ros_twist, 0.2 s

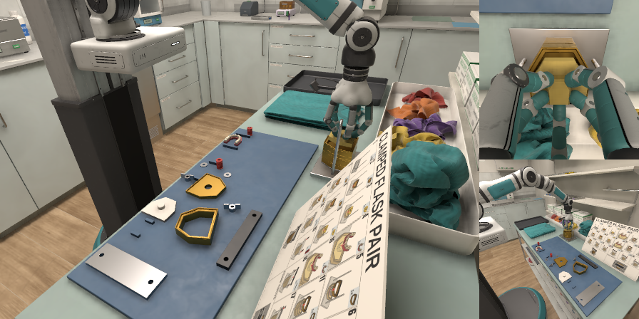R 756 5 118, 1 0 -100, 88 47 0, 29, tips 0 -23 146, 22 -7 146, 12 16 146, -13 19 146, -19 -6 146. Base. Camera 739 -759 496, -31 78 -54, 94 35 -4

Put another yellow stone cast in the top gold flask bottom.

twist: {linear: {x: -0.004, y: -0.001, z: -0.017}, angular: {x: -0.04, y: -0.31, z: 0.00}}
gripper: {position: 0.014}
thumb: {thumb_x: 0.000, thumb_y: 0.000, thumb_z: 0.000}
index: {index_x: 0.000, index_y: 0.000, index_z: 0.000}
middle: {middle_x: 0.000, middle_y: 0.000, middle_z: 0.000}
ring: {ring_x: 0.000, ring_y: 0.000, ring_z: 0.000}
little: {little_x: 0.000, little_y: 0.000, little_z: 0.000}
cmd_vel: {linear: {x: 0.000, y: 0.000}, angular: {z: 0.00}}
